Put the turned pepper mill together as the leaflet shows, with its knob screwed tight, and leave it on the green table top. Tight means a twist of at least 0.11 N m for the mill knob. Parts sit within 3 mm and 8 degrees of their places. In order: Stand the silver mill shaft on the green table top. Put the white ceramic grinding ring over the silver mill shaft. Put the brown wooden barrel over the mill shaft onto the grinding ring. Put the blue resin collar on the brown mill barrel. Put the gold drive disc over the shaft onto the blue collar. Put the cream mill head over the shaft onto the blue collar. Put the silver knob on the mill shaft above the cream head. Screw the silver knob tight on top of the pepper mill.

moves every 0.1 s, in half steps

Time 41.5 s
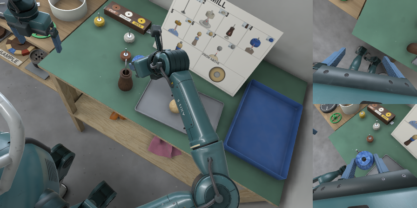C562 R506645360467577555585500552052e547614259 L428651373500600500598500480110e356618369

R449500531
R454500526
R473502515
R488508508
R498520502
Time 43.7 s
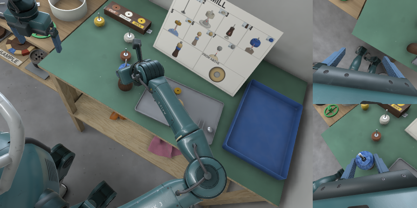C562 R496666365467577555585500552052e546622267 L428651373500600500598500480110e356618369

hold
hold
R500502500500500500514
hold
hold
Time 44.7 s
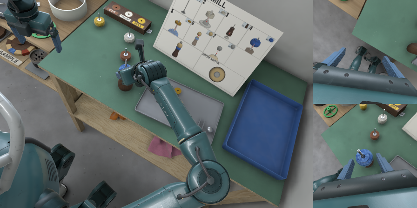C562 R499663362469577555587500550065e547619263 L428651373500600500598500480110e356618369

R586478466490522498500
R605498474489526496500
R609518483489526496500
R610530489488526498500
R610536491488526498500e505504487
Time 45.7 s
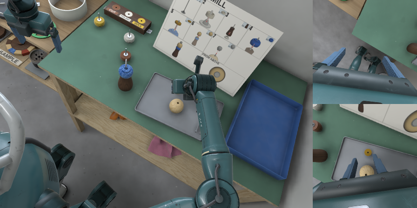C562 R549673356495588548600501510046e551622255 L428651373500600500598500480110e356618369

R514508501
R504502501500502500500
hold
hold
hold
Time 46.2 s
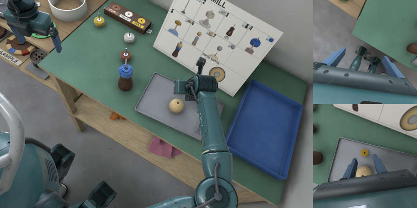C562 R552675356497588547600500506046e550622255 L428651373500600500598500480110e356618369

R497524514
R495546526
R495554527
R495546524
R496536520
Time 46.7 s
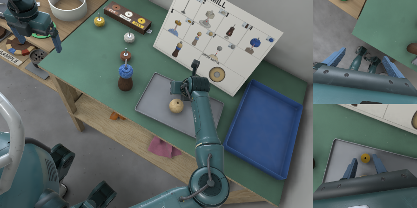C562 R551687362497588547600500506046e549627261 L428651373500600500598500480110e356618369

R497526514
R501512506
R500504502
hold
R500500502500500500476
hold
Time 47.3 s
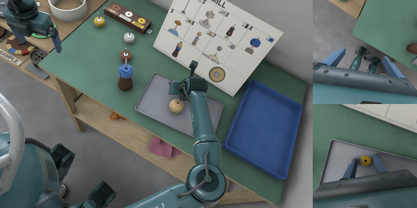C562 R550689364497588547600500506043e548629264 L428651373500600500598500480110e356618369

R500500500
hold
hold
hold
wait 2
R498476500500498500500
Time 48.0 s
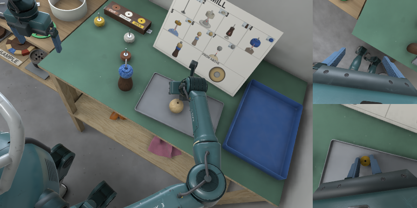C562 R550689364497588547600500506029e548629264 L428651373500600500598500480110e356618369

R492448498500494500500
R467432500500486500500
R445430499500478500500
R429430498500472500500
R423432497500470500500e491466504
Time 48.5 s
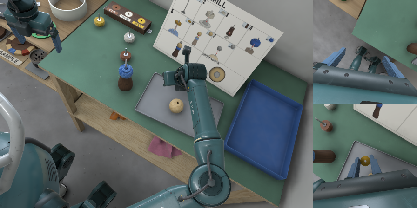C562 R540672363490588546598500521029e548622263 L428651373500600500598500480110e356618369

R419436498500472500500
R417438498500472500500
R419442496500472502500
R417440496500472502500
R417444498500472500500
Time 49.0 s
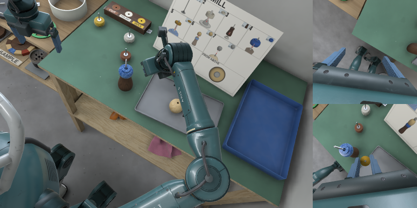C562 R515654362477588541587500549029e544614266 L428651373500600500598500480110e356618369

R418446500500472500500
R432460503500478500500
R446472504500482500500
R469486502
hold
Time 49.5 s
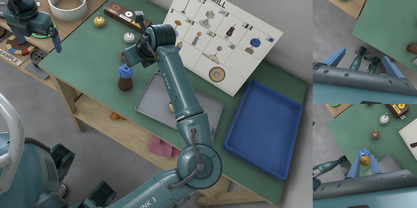C562 R501646362471588537578499562029e539610271 L428651373500600500598500480110e356618369

hold
hold
hold
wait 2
R481502513
R467502522500502500500
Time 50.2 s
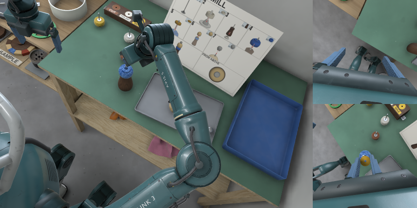C562 R499646364471588537578500562029e538610273 L428651373500600500598500480110e356618369

R472506519
R488506508500502500500
R498506502
R500502500
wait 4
R500502500
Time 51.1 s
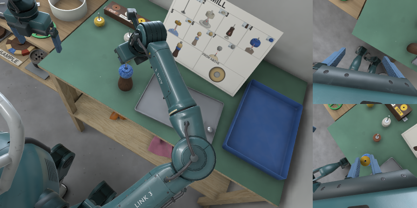C562 R496647366472588537579500561029e536610275 L428651373500600500598500480110e356618369

R500508502
R500516500
R500528500e503502496
R502536500e505508497
R502536500
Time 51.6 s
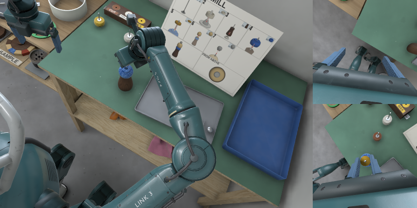C562 R496653366472588537579500561029e537612275 L428651373500600500598500480110e356618369

R502532498
R500524500
R500518500
R500516500
R500514500
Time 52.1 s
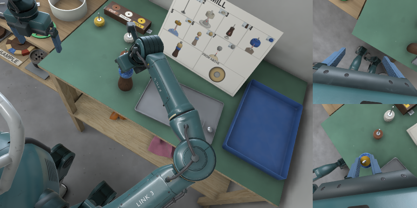C562 R496659366471588537579500561029e538615275 L428651373500600500598500480110e356618369

R500508500
hold
hold
R500502500500500500515
R500502500500500500513
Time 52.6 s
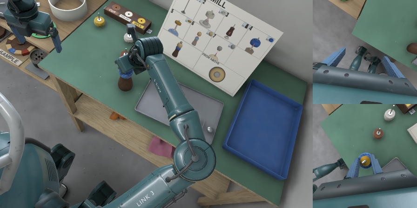C562 R496660366471588537579500561037e538615275 L428651373500600500598500480110e356618369

hold
hold
R507488493
R520470484502500500500
R543464470504502503530
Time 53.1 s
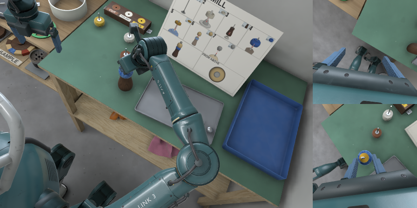C562 R498657364471588538579500561042e540614273 L428651373500600500598500480110e356618369

R569474459505504505500
R587492450507504505500
R594508447507504505500
R592520449507504505500e536528422
R589528450507504505500e529530424
